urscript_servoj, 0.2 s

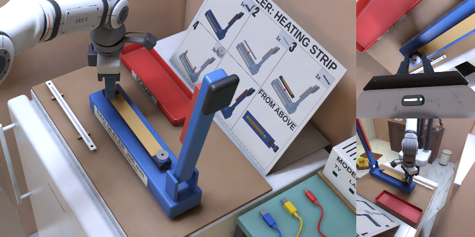R joints -19 32 87 0 61 -123, 615 192 100, 0 0 -100, -62 -79 0, 33. Torso joints 430. Base. Camera 73 -575 1077, 46 46 -76, 75 -66 6
servoj([-0.3345, 0.5607, 1.5129, -0.0021, 1.0689, -2.1383])
rq_move(178)
set_torso([0.430])
set_base([0.000, 0.000, 0.0000])

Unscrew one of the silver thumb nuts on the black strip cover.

servoj([-0.3342, 0.5620, 1.5116, -0.0011, 1.0699, -1.6594])
set_base([0.000, 0.000, -0.0001])
